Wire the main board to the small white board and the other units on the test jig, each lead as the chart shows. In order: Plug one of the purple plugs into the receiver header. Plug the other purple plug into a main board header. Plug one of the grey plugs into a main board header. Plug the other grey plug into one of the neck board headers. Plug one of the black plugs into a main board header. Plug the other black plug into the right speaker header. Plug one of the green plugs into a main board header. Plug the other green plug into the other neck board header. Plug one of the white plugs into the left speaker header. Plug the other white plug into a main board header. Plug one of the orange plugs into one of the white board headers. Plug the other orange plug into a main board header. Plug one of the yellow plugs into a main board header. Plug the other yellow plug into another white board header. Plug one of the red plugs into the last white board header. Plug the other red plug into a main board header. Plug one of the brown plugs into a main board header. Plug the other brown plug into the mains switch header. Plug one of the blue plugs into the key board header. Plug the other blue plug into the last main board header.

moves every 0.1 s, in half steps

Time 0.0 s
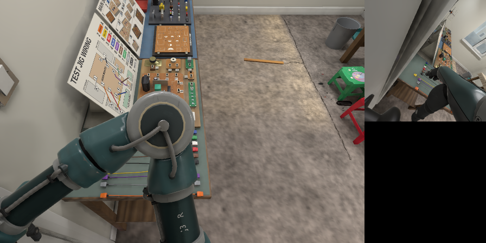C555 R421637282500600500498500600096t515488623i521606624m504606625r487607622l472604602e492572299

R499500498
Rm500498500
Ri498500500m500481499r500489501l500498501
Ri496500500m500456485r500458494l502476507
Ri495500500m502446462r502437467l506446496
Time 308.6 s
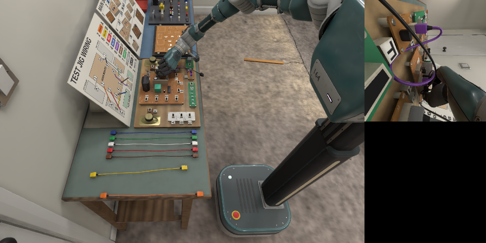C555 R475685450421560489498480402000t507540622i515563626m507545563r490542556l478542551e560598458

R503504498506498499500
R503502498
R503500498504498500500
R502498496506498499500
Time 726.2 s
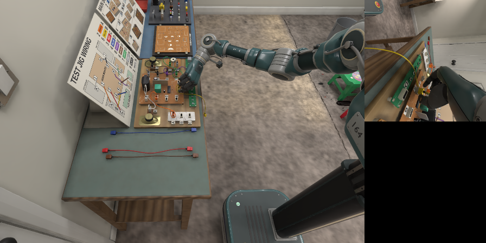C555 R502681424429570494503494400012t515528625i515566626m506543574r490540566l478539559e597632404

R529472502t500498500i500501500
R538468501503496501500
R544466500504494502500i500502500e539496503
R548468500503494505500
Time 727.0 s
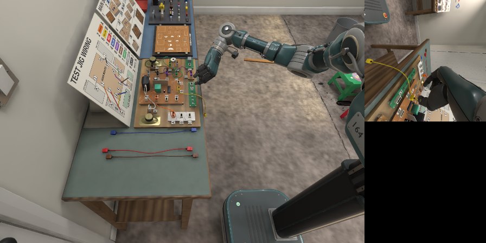C555 R520669425426566492511499401015t515526625i515568626m506543574r490540566l478539559e615630405

R551494505502488503500
R553500508499488503500
R553506508499486503500
R553510508499486503500e512496500
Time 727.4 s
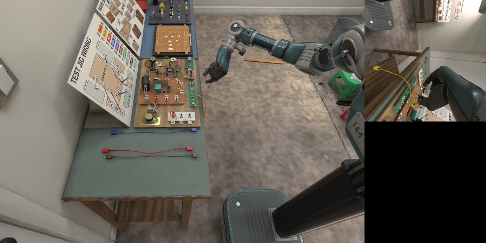C555 R532669427425564485520500402015t515526625i515568626m506543574r490540566l478539559e621627406

R551512508499486503500t501499500i500501500
R551514508499484503500
R548512507499486503500t500499500
R541508507499488503500e513476515
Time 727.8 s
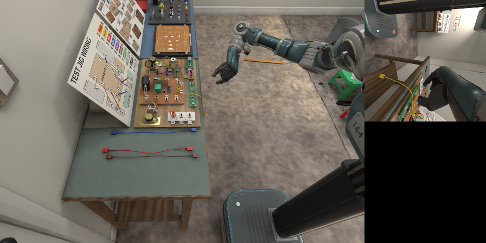C555 R543672428425562476531500405016t515525625i515569626m506543574r490540566l478539559e624626406

R533506504501490502500
R523506503500494500500
R514504501500496500500
hold
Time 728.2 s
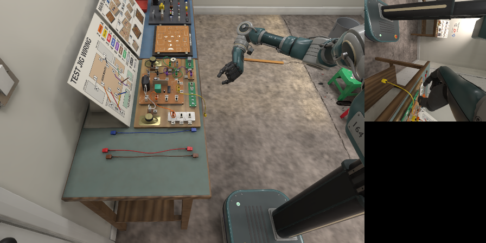C555 R548673430426561472536500407016t515525625i515569626m506543574r490540566l478539559e626623408

hold
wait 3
R498500497
hold
hold
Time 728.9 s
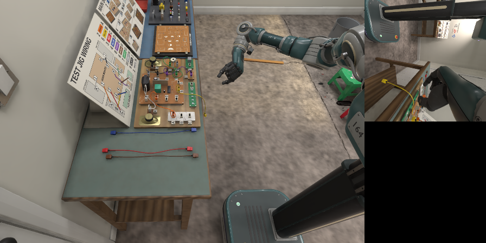C555 R548674429426562472536501407016t515525625i515569626m506543574r490540566l478539559e626623408

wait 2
R500498493 B500498500
R498498489 B499496500
R499500487 B499494500
R499502482 B498492500
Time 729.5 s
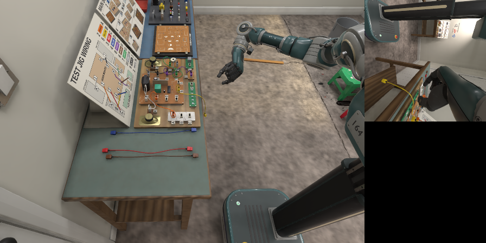C555 R548673429426562472536501407016t515525625i515569626m506543574r490540566l478539559e627624409

R497500479 B498490500
R498498476 B498488500
R496498472 B498487500
R495498471 B497487500
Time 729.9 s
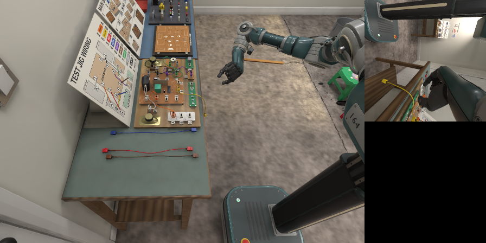C555 R548674429426562472536501407016t515525625i515569626m506543574r490540566l478539559e630625411

R495500468 B497486500
R497500467 B497485500
R495500468 B497484500
R495498468 B497485500
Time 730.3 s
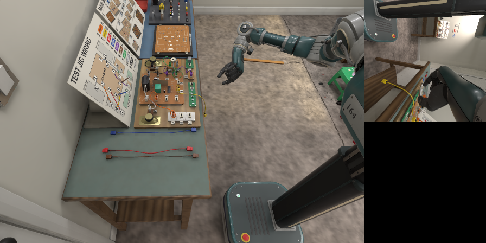C555 R548674429426562472536501407016t515525625i515569626m506543574r490540566l478539559e633626415

R495498468 B497485500
R495498468 B497485500
R495500471 B497486500
R496500472 B497487500
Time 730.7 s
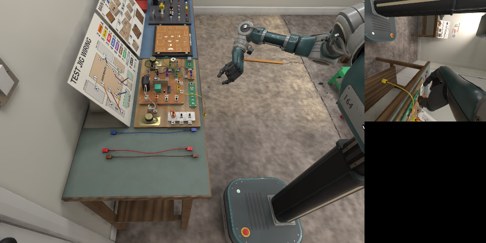C555 R548674430426562472536501407016t515525625i515569626m506543574r490540566l478539559e637628419

R497500474 B498489500
R497498479 B498490500
R496498481 B499492500
R498500485 B499494500
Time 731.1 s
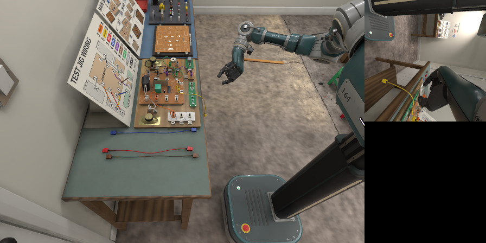C555 R548674430426562472536501407016t515525625i515569626m506543574r490540566l478539559e639628422

R498500489 B499496500
B499497500
hold
hold
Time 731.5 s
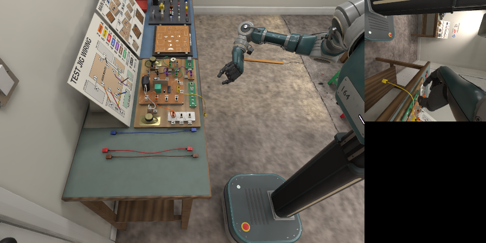C555 R548674430426562472536501407016t515525625i515569626m506543574r490540566l478539559e639629423

hold
hold
R501508497e497508502
R501522497e497522502
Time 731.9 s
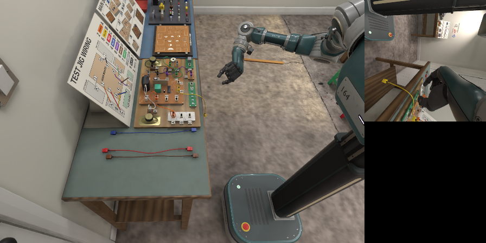C555 R548674430426562472536501407016t515525625i515569626m506543574r490540566l478539559e639629423

R499538498e497536502
R499548498e496544500
R499548498e496544500
R501544497e498540501
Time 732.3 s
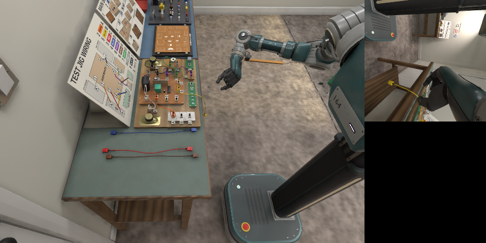C555 R548684430426561472536500407016t515525625i515569626m506543574r490540566l478539559e639638423

R502540499e498540501
R502538499e498540501
R501534497e499538503
R501522497e500532504
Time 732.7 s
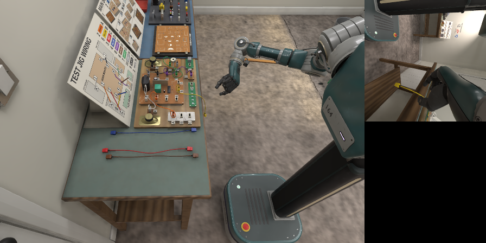C555 R548692430426561472536501407016t515525625i515569626m506543574r490540566l478539559e639647423

hold
R499498498
hold
hold
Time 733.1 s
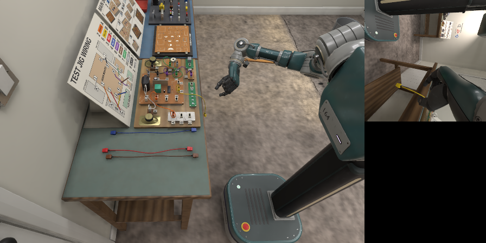C555 R548694430426562472536501407016t515525625i515569626m506543574r490540566l478539559e639649423

hold
R499506498500496500500
R499514498499492498500
R497522499498486497500
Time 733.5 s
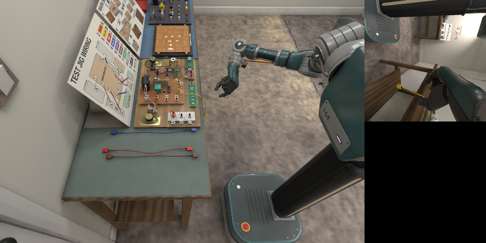C555 R548696430428562468540500408016t515525625i515569626m506543574r490540566l478539559e638649424

R496530498498482497500
R495536496497478495500
R495540496499474494500
R493540495499476494500
